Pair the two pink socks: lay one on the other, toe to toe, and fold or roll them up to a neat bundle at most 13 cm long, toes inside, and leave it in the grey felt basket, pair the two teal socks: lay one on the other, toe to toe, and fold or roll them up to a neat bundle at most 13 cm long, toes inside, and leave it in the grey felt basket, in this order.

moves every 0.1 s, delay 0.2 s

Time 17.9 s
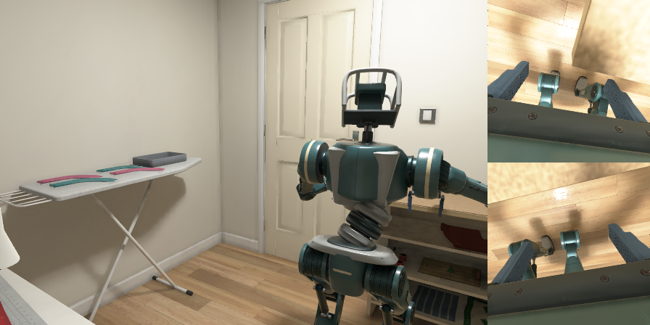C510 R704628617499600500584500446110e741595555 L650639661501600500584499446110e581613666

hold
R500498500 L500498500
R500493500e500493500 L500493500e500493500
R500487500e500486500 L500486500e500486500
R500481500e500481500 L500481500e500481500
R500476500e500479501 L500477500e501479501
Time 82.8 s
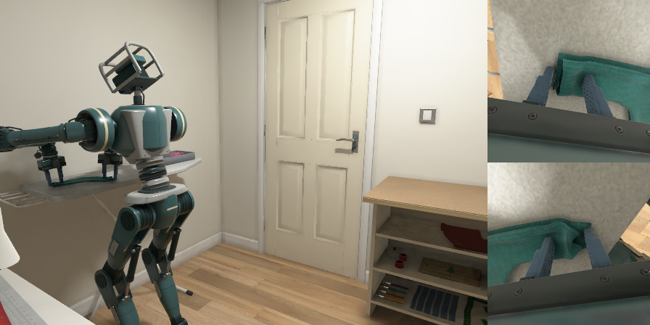C510 R329602679490600500600510499044e360542749 L274602652506600508557490582044e273538573

L500501500
hold
hold
hold
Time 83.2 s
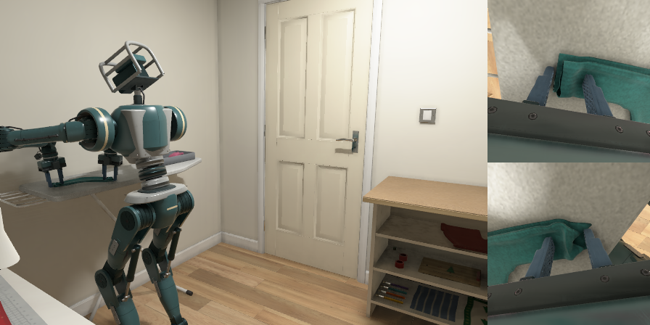C510 R329602679490600500600510499044e360541749 L274602652506600508557490582044e273537573

L500502500
hold
R499502500500500500490 L500503501500500500489
R497502500 L502503502
R495502500500500500490 L503502504500500499479
R494502500500500500490 L504502506
R493502500500500501490 L503502504500500500490
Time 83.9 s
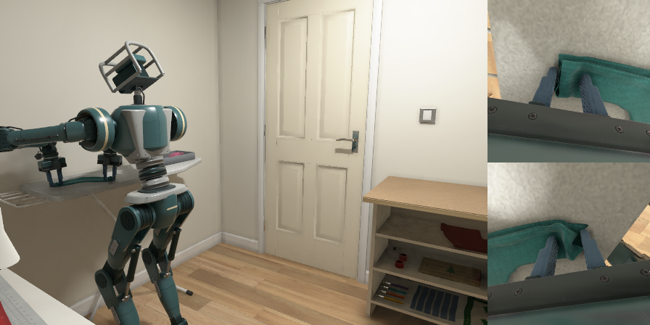C510 R328603679491600500600509499031e360541748 L275602653506600508557490581025e273538574

R494501500500500501490 L503502504500500500490
R494501500499500500490 L503503504500500500492
R494502500500500500493 L503503504500500500494
R494502500500500500494 L503502504
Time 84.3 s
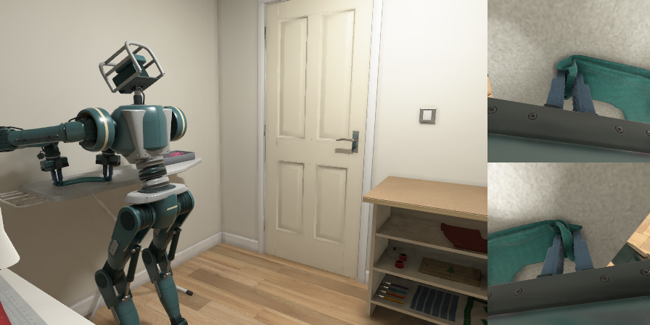C510 R326603679490600500599510498011e359541748 L276602655506599509557490581008e272538576

L502503503
hold
hold
hold
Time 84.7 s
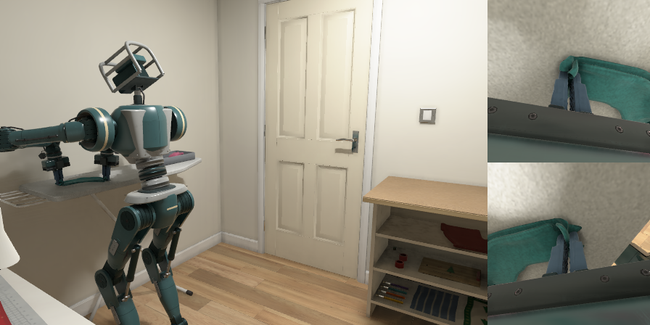C510 R324603678490599500599510498005e359541748 L277602656505600508557490581006e272538577

R496496501500500500490 L502501501501500498500
R493490501 L502499502503500497500
R488482501 L502497502507500495500
R483476501 L503494502511500492500
R477476500 L503494502515500489500
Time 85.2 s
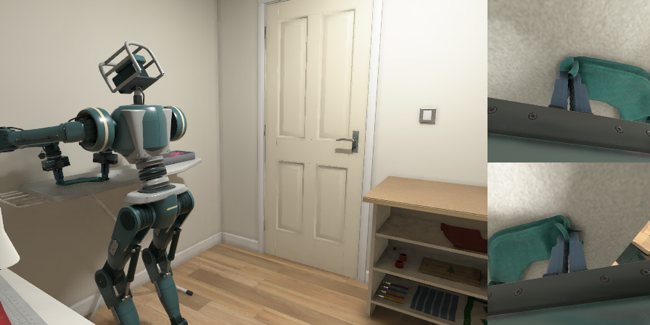C510 R321598679490599500599510498004e358539747 L277601657510599514557483581006e273539574

R473480500500499499500 L502494502518500487500
R471484499501496498500 L501495501518500487500
R473488497503491496500 L500495501515499489500
R477496494505482492500 L500497501509499494500
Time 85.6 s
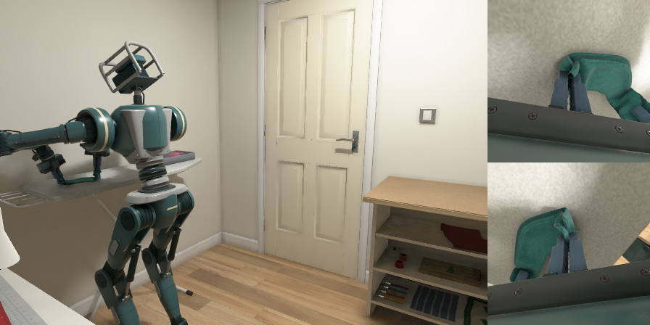C510 R310589679492600500600508501004e353534743 L278599658527589537551454573005e277541564

R480503490505475488500 L500499500504500498500
R482507489504472485500
R482508489504472485500
R484511489502478488500
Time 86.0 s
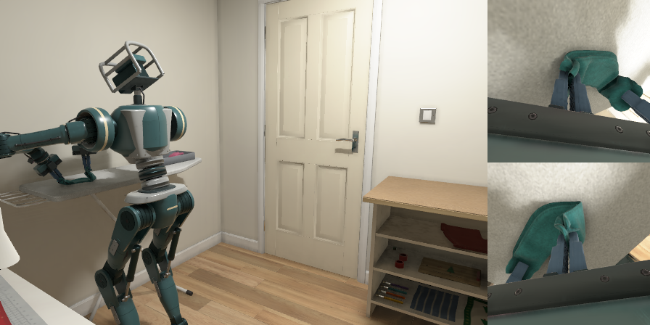C510 R301589675508599507594490534004e343532730 L278598658531584545548445569005e279542560

R486515490501486492500
R488515492500493497500 L500500501
R490513494500498500515
R492509496500500500507
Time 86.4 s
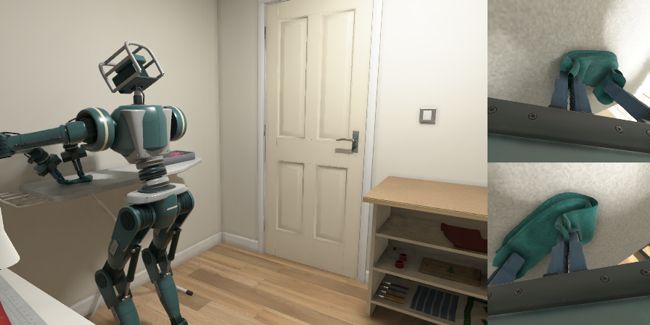C510 R294595670519598512581478554004e337535716 L278598658531584545548446569005e279542560

R493506496501500500514
R493503495
R493501494502501498518
R492494493
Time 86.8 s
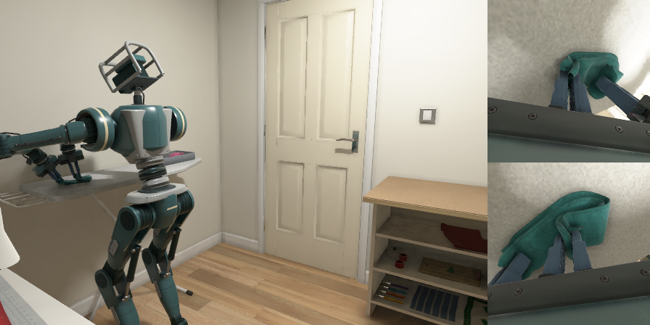C510 R291597669516598511581481556021e337536715 L277598657532583546547444569005e279542560

R494486494
R502475499501501500500
R513467505499501502508
R527469515497501505500
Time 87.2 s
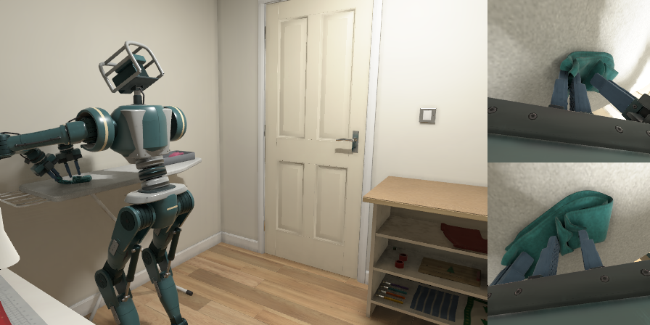C510 R290592669515598510581482556030e337533715 L277597657533581548546442567005e279542559

R537479525495501508512
R535485524494501509500
R528489518495501507500
R517494511
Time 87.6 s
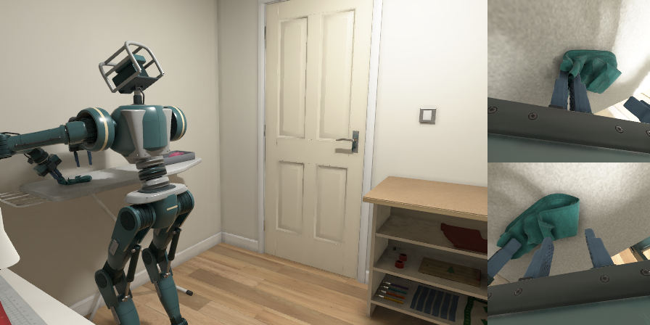C510 R303581677503600502583496556050e347529735 L279598658532584545548445568005e279542561

R506498504499500501500
R501500501
hold
hold
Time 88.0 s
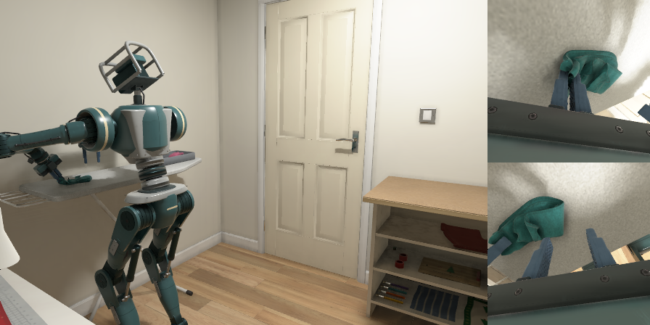C510 R308580680500600500583500556050e351529741 L278598658531584545548445569005e279542561

hold
R505499508500506500500 L501496501
R510498518500514500504 L502492502
R517497531500522500500 L503487505498500501500
R522497540500529500509 L505483508495500503500
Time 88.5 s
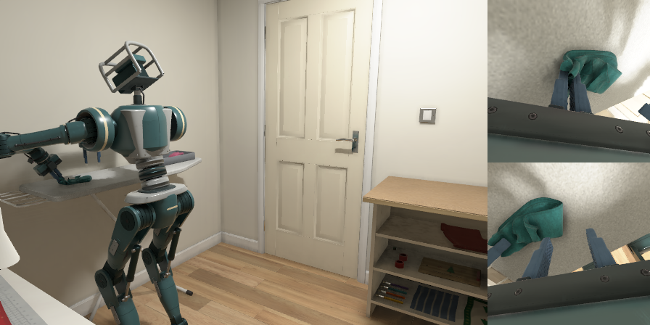C510 R309580682500600500586500550050e354528744 L279597658531584545548445569005e279541561

R525496545500533500500 L508482513487500508500
R526496546500534500505 L510483517480500514500e481481547
R525496546500534500500 L512484519476501518500
R525496546500533500505 L512486519475503520500
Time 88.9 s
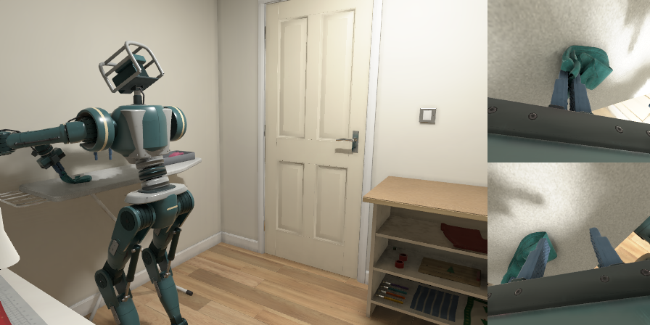C510 R319578700500600500600500508063e371528758 L281590663524592532552460575005e273536573

R524496543500531500500 L515491517478508521500
R523496541500530499505 L518497515481513521500
R522496539500529499500 L519502514482518519500
R520497537500527500504 L520505514483520517500
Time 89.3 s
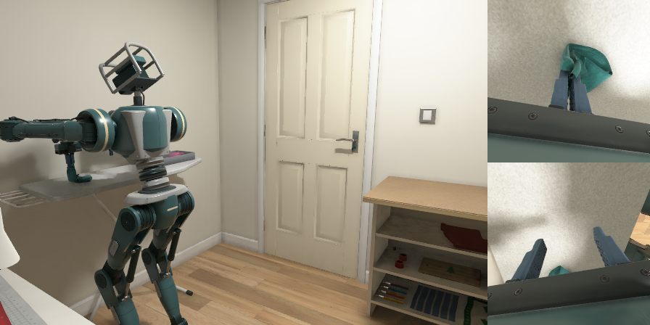C510 R329576720500600500591500459073e391529766 L288585671495600498564505576005e270527603

R519497535500525500500 L520509512486517513500e514493549
R518497532501523500503 L517513510490512509500e514493538
R515498526501519500500 L514515508495506504500e511498526
R511499520500515500500 L512515507499502501504
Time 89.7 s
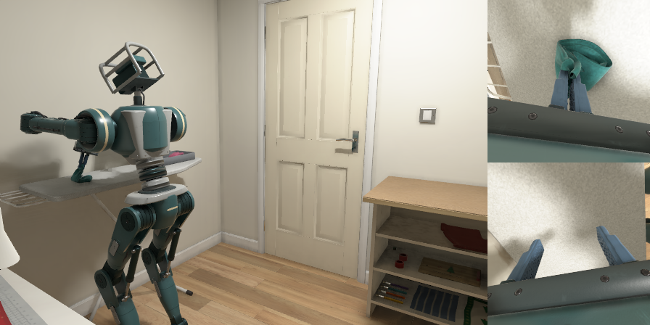C510 R338575736500600500567500426081e407528768 L296588676469593480576537553005e276524626

R506499512500509500500 L509510506
R503500505500504500500 L507505505500500500516
R501500502 L506502504
R500500501500500500503 L507501504500500499518
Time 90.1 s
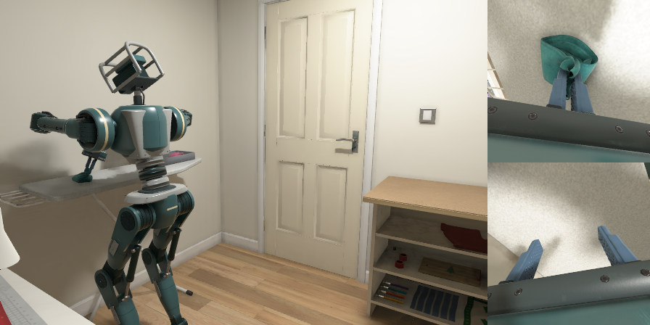C510 R342574743500600500551500414081e413528768 L301593679466591478577541549013e278525631

L510500506
R500500499500500500516 L512498507
L512492508e509489513
R500500500500499500512 L510484506501500499500e507478507
